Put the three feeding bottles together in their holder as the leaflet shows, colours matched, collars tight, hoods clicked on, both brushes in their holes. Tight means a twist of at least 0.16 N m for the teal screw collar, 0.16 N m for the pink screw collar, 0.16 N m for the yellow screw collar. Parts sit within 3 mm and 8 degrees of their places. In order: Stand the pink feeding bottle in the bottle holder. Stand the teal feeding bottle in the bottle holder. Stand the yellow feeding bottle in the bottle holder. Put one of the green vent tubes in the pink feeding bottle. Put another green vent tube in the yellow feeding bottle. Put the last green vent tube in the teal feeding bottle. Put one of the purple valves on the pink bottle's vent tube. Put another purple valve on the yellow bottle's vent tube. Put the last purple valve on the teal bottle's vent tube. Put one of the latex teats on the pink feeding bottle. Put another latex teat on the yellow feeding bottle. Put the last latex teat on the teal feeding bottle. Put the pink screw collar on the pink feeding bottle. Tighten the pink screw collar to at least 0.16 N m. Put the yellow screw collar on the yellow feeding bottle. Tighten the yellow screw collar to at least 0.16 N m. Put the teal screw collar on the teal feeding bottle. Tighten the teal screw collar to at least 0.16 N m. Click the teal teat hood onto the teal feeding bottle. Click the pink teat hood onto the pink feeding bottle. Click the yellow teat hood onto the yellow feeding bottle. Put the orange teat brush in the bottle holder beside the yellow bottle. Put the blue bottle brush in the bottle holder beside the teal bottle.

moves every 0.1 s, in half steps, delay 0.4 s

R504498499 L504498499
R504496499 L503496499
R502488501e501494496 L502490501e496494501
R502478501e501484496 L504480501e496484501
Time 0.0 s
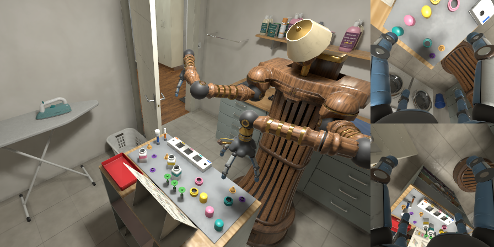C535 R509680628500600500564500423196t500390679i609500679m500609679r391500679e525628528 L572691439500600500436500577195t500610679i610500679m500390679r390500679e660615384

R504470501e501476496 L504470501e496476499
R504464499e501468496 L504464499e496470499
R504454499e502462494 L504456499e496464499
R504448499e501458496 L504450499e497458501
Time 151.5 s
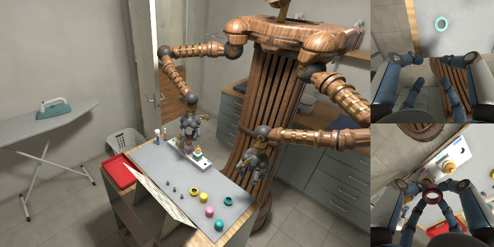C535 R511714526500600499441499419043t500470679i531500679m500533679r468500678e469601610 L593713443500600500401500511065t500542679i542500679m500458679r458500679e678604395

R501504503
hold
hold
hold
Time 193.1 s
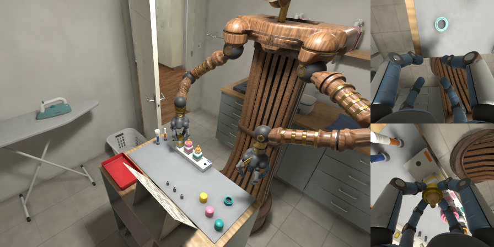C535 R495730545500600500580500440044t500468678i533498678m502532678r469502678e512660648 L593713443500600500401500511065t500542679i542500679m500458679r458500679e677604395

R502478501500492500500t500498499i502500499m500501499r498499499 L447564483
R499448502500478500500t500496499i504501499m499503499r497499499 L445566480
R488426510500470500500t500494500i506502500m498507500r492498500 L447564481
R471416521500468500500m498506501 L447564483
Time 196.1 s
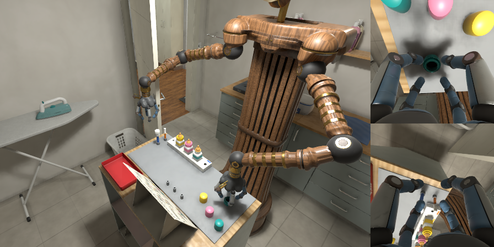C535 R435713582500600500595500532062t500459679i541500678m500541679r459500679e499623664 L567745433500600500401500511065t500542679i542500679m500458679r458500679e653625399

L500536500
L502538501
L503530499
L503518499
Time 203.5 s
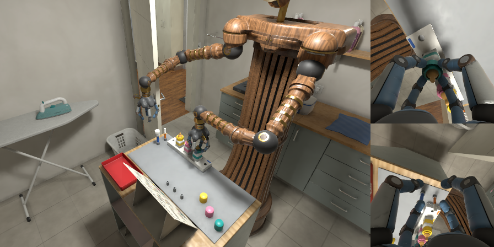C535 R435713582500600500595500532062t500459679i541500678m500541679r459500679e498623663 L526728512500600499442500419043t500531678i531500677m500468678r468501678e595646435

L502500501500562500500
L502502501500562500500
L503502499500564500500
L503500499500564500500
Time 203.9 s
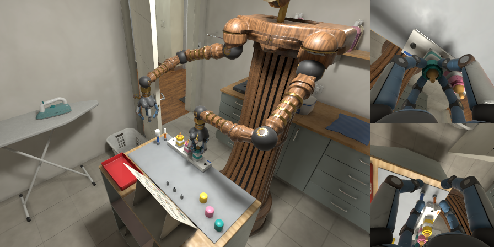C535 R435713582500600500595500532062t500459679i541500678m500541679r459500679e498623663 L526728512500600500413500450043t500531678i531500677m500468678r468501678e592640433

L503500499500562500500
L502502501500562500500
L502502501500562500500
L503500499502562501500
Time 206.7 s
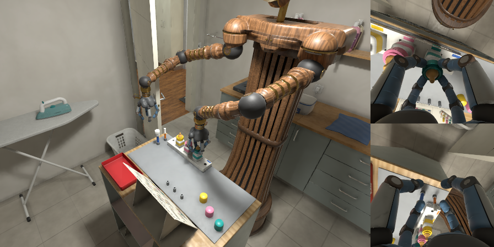C535 R435713582500600500595500532062t500459679i541500678m500541679r459500679e498623663 L526729512500600500598500518043t500532678i531501678m499469678r468501678e572601438

L503500499500562500500
L503500499500556500500
L503500499500532500500
L503500499500510500500
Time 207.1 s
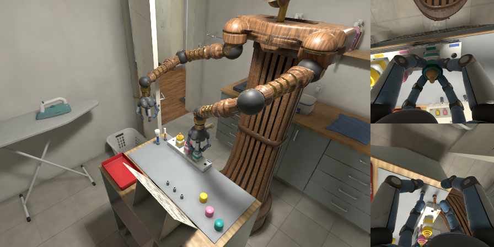C535 R435713582500600500595500532062t500459679i541500678m500541679r459500679e498623663 L526729512500600500595500470043t500532678i531501678m500469678r468501678e570597440

hold
hold
Lt500490496i487501495m500513494r514500494
Lt500497499i496500499m500504499r504500499
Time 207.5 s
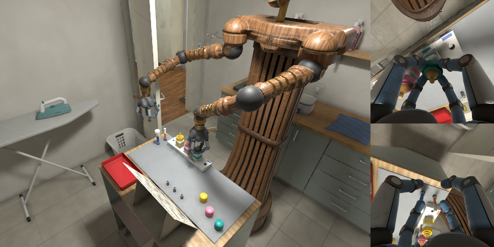C535 R435713582500600500595500532062t500459679i541500678m500541679r459500679e498623663 L526729512500600500581500441043t500532678i531501678m500469678r468501678e569596440

Lt500501500i501500500m500499500r499500500
Lt500501500i501500500m500499500r499500500
Lt500502500i502500500m500498500r498500500
Lt500502500i502500500m500498500r498500500
Lt500506500i506500500m500493500r494500500
Li508499500r494499500
Lt500504500i506499500
Lt500502500
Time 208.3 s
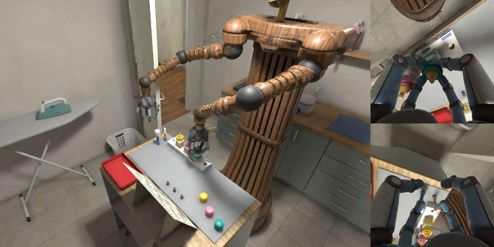C535 R435713582500600500595500532062t500459679i541500678m500541679r459500679e498623664 L526729512500600500580500440048t500534678i534501679m500467678r466501678e569596440

L504498501500490500500m500498500r498500500e503518499
L502498501500456500500e520546480
L503496499499422502500
L503498499499408502500m500500501r500500501e515536488
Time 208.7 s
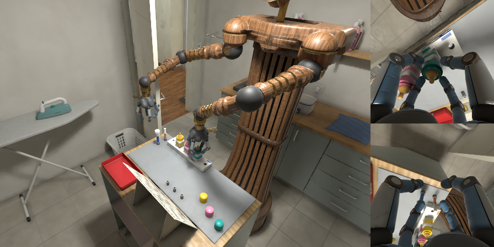C535 R435713582500600500595500532062t500459679i541500678m500541679r459500679e499623664 L526729512500600500581500441060t500540678i541500679m500460678r460500678e569596440

L502498501500404500500
L504498499500404500500
L504498501499404502500
L504500501499404502500
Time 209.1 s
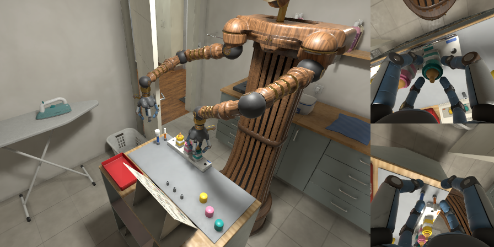C535 R435713582500600500595500532062t500459679i541500678m500541679r459500679e499623664 L526729512500600500595500470062t500541678i542500679m500459678r459500678e572602437

L504500499500404500500
L503498499502404501500e518540492
L503500499499404502500
L503500499499402502500
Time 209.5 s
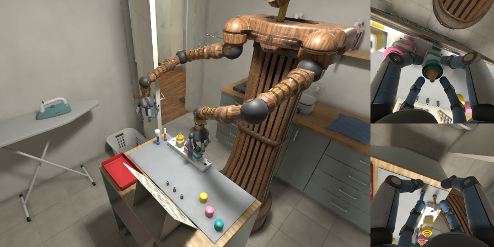C535 R435713582500600500595500532062t500459679i541500678m500541679r459500679e499623664 L526729512500600500586500551062t500541678i542500679m500459679r459500679e576609435

L504498501499404502500
L504498501500404500500
L502498501500404500500e520544499
L504500501499404502500
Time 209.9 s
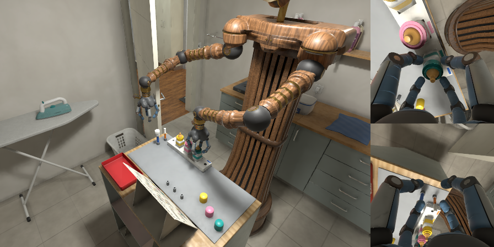C535 R435713582500600500595500532062t500459679i541500678m500541679r459500679e499623664 L526729512500600500537500593062t500541678i542500679m500459679r459500679e579615433

L504500501499404502500
L503498499499404502500
L503498499500404500500
L504500501500402500500e522550510
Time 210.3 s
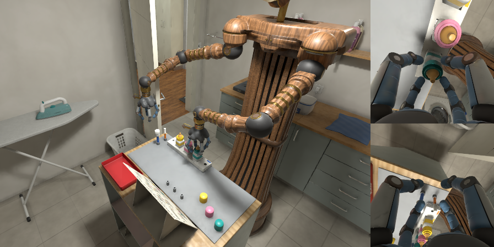C535 R435713582500600500595500532062t500459679i541500678m500541679r459500679e499623664 L526729512500600500464500593062t500541678i542500679m500459679r459500679e583624432

L504500501499402502500
L504500501499402502500
L504500501500408500500e515534512
L504500499500416500500
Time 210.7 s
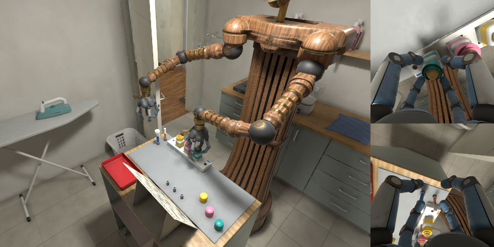C535 R435713582500600500595500532062t500459679i541500678m500541679r459500679e499623664 L526728512500600500406500535062t500541678i542500679m500459679r459500679e590636432

L503498499498414499500
L502500501500406500500
L502500501499400502500
L504498499499400502500
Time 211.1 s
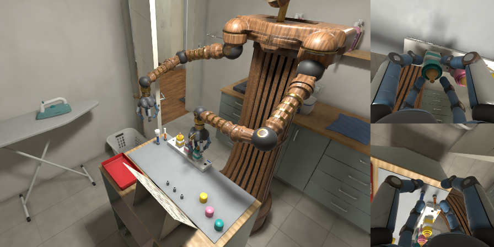C535 R435713582500600500595500532062t500459679i541500678m500541679r459500679e499623663 L526729512500600500407500463062t500541678i542500679m500459679r459500679e595645434

L504498499500426500500
L504500499498468499500
L502500501
hold
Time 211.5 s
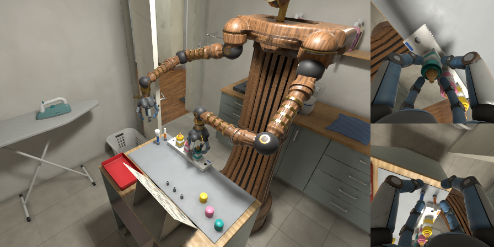C535 R435713582500600500595500532062t500459679i541500678m500541679r459500679e499623663 L526729512500600500456500410062t500541678i542500679m500459679r459500679e601656439

Lm500501500r501500500
Lt500495501i495500501m500507500r507500500
Lt500489501i489500501m500513500r512500500
Lt500489500i488500500r512500499
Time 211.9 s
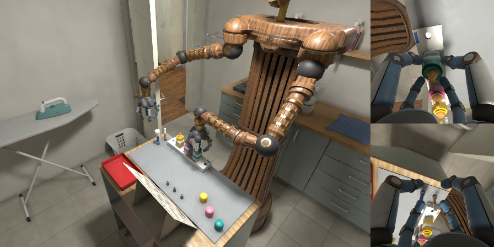C535 R435713582500600500595500532062t500459679i541500678m500541679r459500679e498623663 L526729512500600500479500402062t500541678i542500679m500459679r459500679e601658440

Lt500494499i493500499m500507499r506500499
hold
Lt500492496i489500495m500513494r511500495
Lt500486494i480500491m500521490r519500491
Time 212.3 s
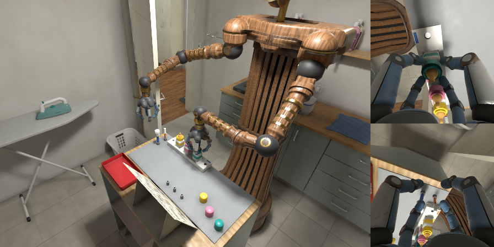C535 R435713582500600500595500532062t500459679i541500678m500541679r459500679e498623663 L526729512500600499479499402052t500536679i538500680m500464680r464500679e601657440

Lt500483492i476500488m500525487r523500488
L504498499500528500500
L504500499500572500500
L502500501500596500500r522499489
L502500501500602500500
L503500499500602500500
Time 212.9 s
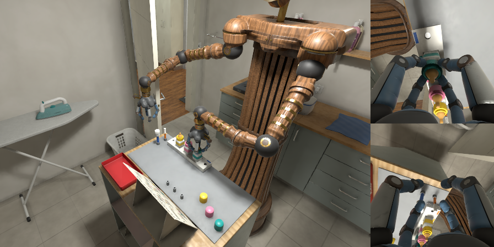C535 R435713582500600500595500532062t500459679i541500678m500541679r459500679e498623663 L526729512500600500479500402043t500531679i532500679m500468679r469500679e601657440

L503498499501600498500
L503498499501600498500
L503500499502600501500
L503500499502600501500e476458496
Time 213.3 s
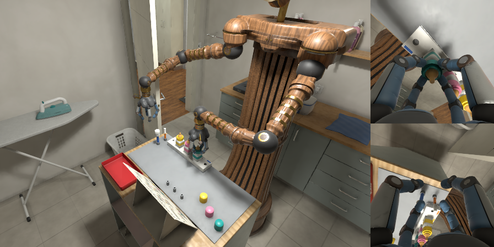C535 R435713582500600500595500532062t500459679i541500678m500541679r459500679e498623663 L526729512500600499417499444043t500531679i532500679m500469679r469500678e594644434

L503500499500600500500
L503500499500598500500
L503500499500598500500
L503500499500600500500
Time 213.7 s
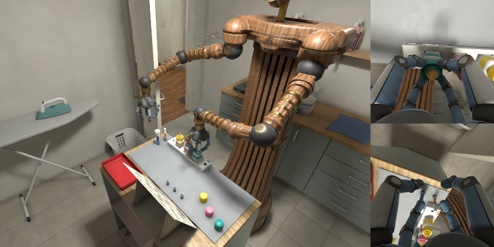C535 R435713582500600500595500532062t500459679i541500678m500541679r459500679e498623663 L526729512500600500400500508043t500531679i532500679m500468679r469500678e589635433

L503500499500598500500e478466507
L500500500500596500500
L500500500500596500500
L501500498500596500500
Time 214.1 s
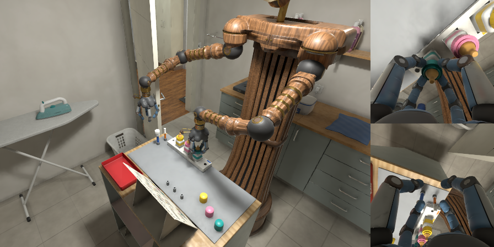C535 R435713582500600500595500532062t500459679i541500678m500541679r459500679e498623663 L526729512500600500442500581043t500531679i532500679m500469679r469500678e583623432

L503500499500592500500
L500500500500590500500e483476511
L500500500500574500500
L503500499499554502500
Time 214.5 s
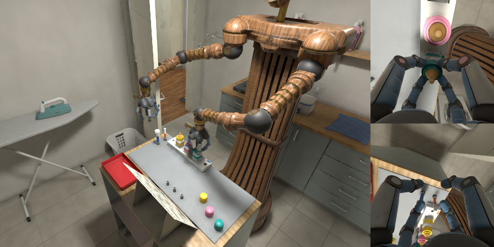C535 R435713582500600500595500532062t500459679i541500678m500541679r459500679e498623663 L526729512500600500504500600043t500531679i532500679m499469679r469500678e580617433

L502500501499542502500
L502500501500540500500
L500500500500540500500
L502500501500540500500
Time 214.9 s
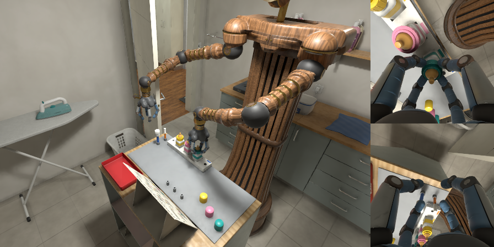C535 R435713582500600500595500532062t500459679i541500678m500541679r459500679e498623663 L526729512500600500564500576043t500531679i532500679m500469679r469501678e576611434

L502500501500540500500
L502500501499540502500
L502500501499540502500i478501489m502524488r522498489
L502498501500540500500
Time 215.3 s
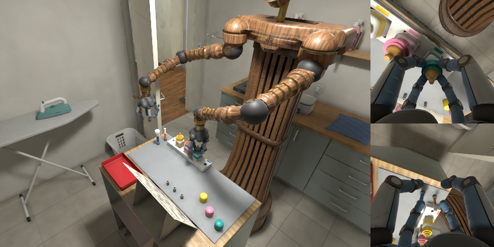C535 R435713582500600500595500532062t500459679i541500678m500541679r459500679e498623663 L526730512500600500588500548043t500531679i532500679m500469679r469501678e574607436

L502498501500540500500
L502500501500540500500
L502500501500540500500
L502500501501540503500
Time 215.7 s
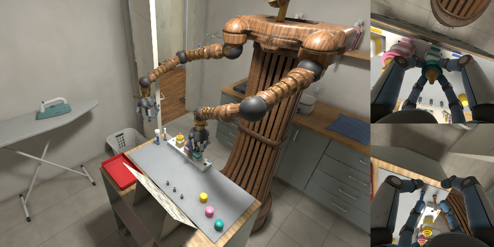C535 R435713582500600500595500532062t500459679i541500678m500541679r459500679e498623664 L526730512500600500597500523043t500531679i532500679m499469679r469501679e573605437

L502500501501558503500i479503490r522497489
L503498499500494500500i480506491m507524488r523494489
Li481511491m512524488r523490489
hold
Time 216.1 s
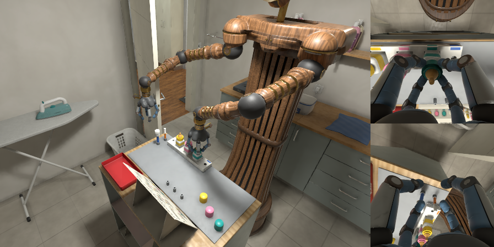C535 R435713582500600500595500532062t500459679i541500678m500541679r459500679e498623664 L526730512501600499600499492043t500531679i532499679m498469679r469502679e572602438

Li477507489m505524488r520493491
hold
Lt500487494i481504491m504520491r516496493
Lt500495498i492502497m502508497r506498497
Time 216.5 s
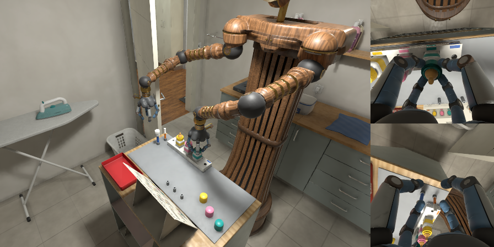C535 R435713582500600500595500532062t500459679i541500678m500541679r459500679e498623664 L526730512500600500599500488043t500532679i533497679m498469679r470502678e572602438

Lt500501500i501500500m500499500r500500499
Lt500501500i501500500r499500500
L504496501t500501500i502500500m500498500r499499500
L504472501500492500500t500502500i502501500m501498500r498499500
L503444497500480500500t500505500i504501500m501495500r494499500
L506426477500476500500t500507499i506502499m501492499r491499500
L511424453500474500500i505502499m501494499r492499500
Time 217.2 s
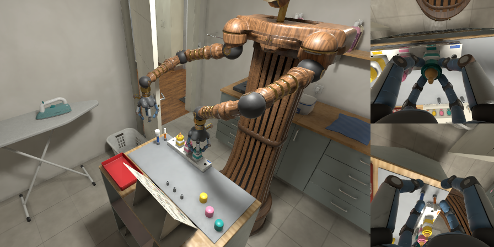C535 R435713582500600500595500532062t500459679i541500678m500541679r459500679e499623664 L526729512500600500599500488048t500534679i535497680m498467680r469503678e572601438

L516442431500474500500t500503500i502501500r495498501
L521466414500474500500
L520486403500474500500r499499500
L520496399500474500500i500501500
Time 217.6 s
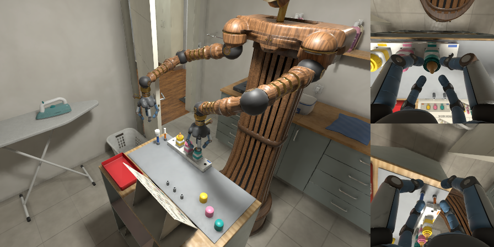C535 R435713582500600500595500532062t500459679i541500678m500541679r459500679e499623664 L526719510500600500600500500056t500538679i539498679m499462679r464502678e574595434

L521500401501474498500
L523500402501474498500
L521500401498474499500
L521500401497474501500
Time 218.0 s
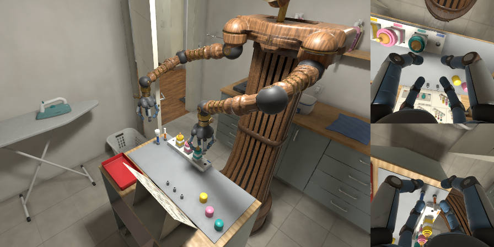C535 R435713582500600500595500532062t500459679i541500678m500541679r459500679e499623664 L529710492499600500598501520063t500541679i541499679m500459679r459500679e586587422

L521500401500474500500
L522504399500474500500
L519512401500476500500
L520520405500476500500
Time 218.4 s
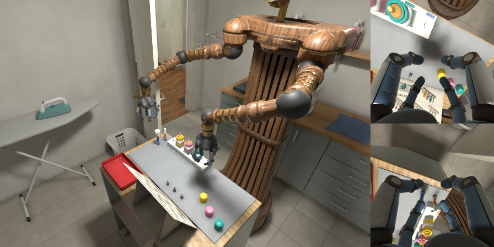C535 R435713582500600500595500532062t500459679i541500678m500541679r459500679e499623664 L534711467500600500591500542063t500541679i541500679m500459679r459500679e603584409

L519528407497474501500
L518536409497474501500
L519544413500474500500
L520550416500474500500
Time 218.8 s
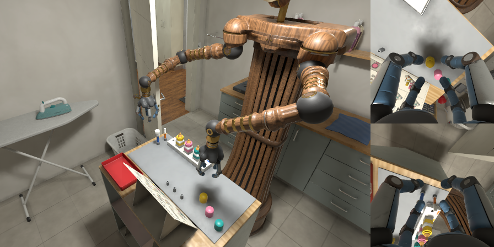C535 R435713582500600500595500532062t500459679i541500678m500541679r459500679e499623664 L538713445500600500581500559063t500541679i541500679m500459679r459500679e616585402

L520552416499474502500
L520554416497474501500
L517556417497474501500
L517554419499474502500
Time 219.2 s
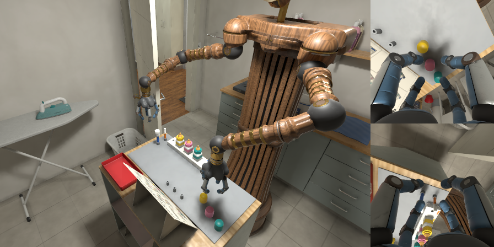C535 R435713582500600500595500532062t500459679i541500678m500541679r459500679e499623664 L542722425501600500567499574063t500541679i541500679m500459679r459500679e624591399

L515544429499476502500
L513532445497476501500
L509518469497484501500
hold
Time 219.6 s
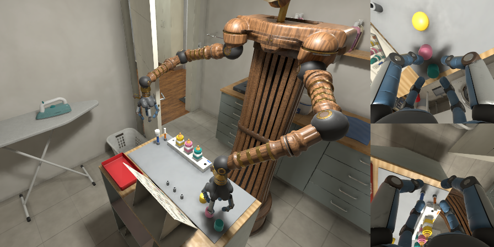C535 R435713582500600500595500532062t500459679i541500678m500541679r459500679e499623664 L545733408501600500553500585063t500541679i541500679m500459679r459500679e627599398

hold
hold
L508506501t500498499i498500499m500501500r501500500
L512514502t500496499i495500498m500504499r503500499
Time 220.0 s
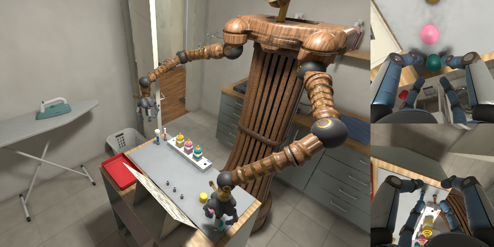C535 R435713582500600500595500532062t500459679i541500678m500541679r459500679e499623664 L547741396500600500539500592063t500541679i541500679m500459679r459500679e630605399

L510524502t500499500i499500500m500501500r501500500
L504532499t500497499i496500499m500504499r504500499
L502536501t500501501i501500501m500499501r500500501
L502536501
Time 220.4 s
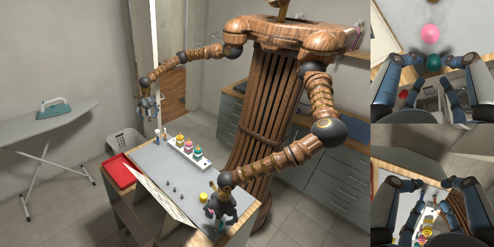C535 R435713582500600500595500532062t500459679i541500678m500541679r459500679e499623664 L548742396500600500539500592062t500540679i541500679m500459679r459500678e630606399

L503520499
hold
L504498501
hold
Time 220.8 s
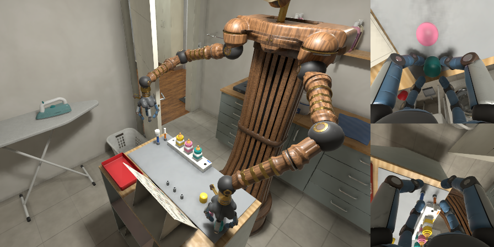C535 R435713582500600500595500532062t500459679i541500678m500541679r459500679e499623664 L548748397500600500539500592057t500538678i538500678m500462678r462500678e629611400

hold
hold
Lt500493500i494500500m500506500r506500500
Lt500488500i489500500m500512500r512500500
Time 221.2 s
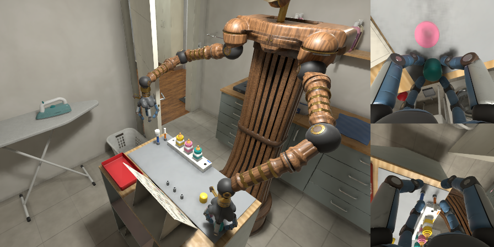C535 R435713582500600500595500532062t500459679i541500678m500541679r459500679e499623664 L549751397500600500539500592060t500540679i539500679m500460679r461500679e629613400

Lt500487500i487500500m500513500r513500500
Lt500497499i496500499m500504499r504500499
Lt500493496i491500495m500510495r509500495
Lt500488493i483500490m500518490r517500490
Lt500484492i478500489m500522488r522500489
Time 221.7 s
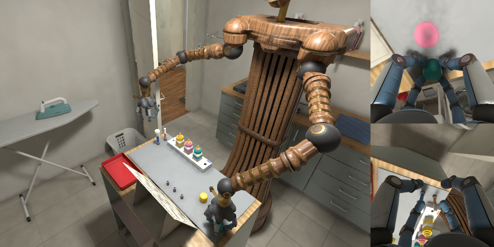C535 R435713582500600500595500532062t500459679i541500678m500541679r459500679e499623664 L548751396500600500539500592049t500534679i535500679m500465679r465500679e629613400

Lt500485493i480500490
L501484503500502500500r520499490
L502456507500508500500m501520490
L499430515500512500500e510460489
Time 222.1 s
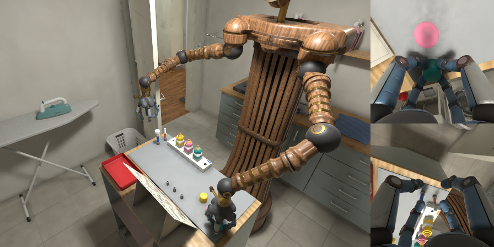C535 R435713582500600500595500532062t500459679i541500678m500541679r459500679e499623664 L548751396500600500539500592040t500529679i530500678m500469678r470500678e629613400

L497412525500514500500
L497406531503514499500
L497404533503514499500
L496404535500514500500
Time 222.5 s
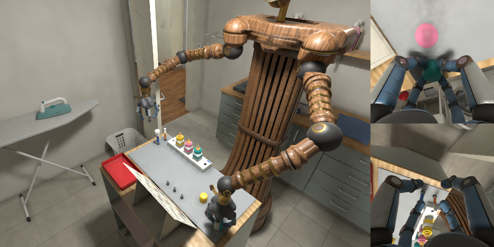C535 R435713582500600500595500532062t500459679i541500678m500541679r459500679e499623664 L548747397500600499541501591039t500529678i529500678m500470678r470500678e629609399

L498404535501512498500
L496406541503512499500
L494414551503514499500
L491428567501514498500
